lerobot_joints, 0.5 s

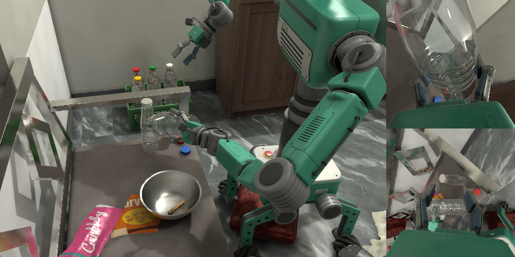R joints 128 41 40 143 -144 -60 3, 450 -213 369, 70 12 -71, -61 -42 -67, 62. L joints 53 34 84 105 129 -32 -14, 514 8 224, 69 -72 -12, -33 -46 82, 87. Torso joints 129. Camera 557 1033 988, -10 -79 -61, -99 12 0
{"right_j1.pos": 127.8, "right_j2.pos": 41.0, "right_j3.pos": 40.0, "right_j4.pos": 143.0, "right_j5.pos": -144.1, "right_j6.pos": -59.5, "right_j7.pos": 3.0, "right_grip.pos": 54, "left_j1.pos": 52.7, "left_j2.pos": 34.3, "left_j3.pos": 84.0, "left_j4.pos": 104.6, "left_j5.pos": 128.5, "left_j6.pos": -32.4, "left_j7.pos": -14.1, "left_grip.pos": 75, "t1.pos": 129.5}

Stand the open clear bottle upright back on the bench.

{"right_j1.pos": 127.7, "right_j2.pos": 41.0, "right_j3.pos": 40.0, "right_j4.pos": 143.0, "right_j5.pos": -144.1, "right_j6.pos": -59.5, "right_j7.pos": 3.0, "right_grip.pos": 54, "left_j1.pos": 58.0, "left_j2.pos": 30.8, "left_j3.pos": 76.5, "left_j4.pos": 101.0, "left_j5.pos": 125.5, "left_j6.pos": -33.3, "left_j7.pos": -28.2, "left_grip.pos": 74, "t1.pos": 129.5}
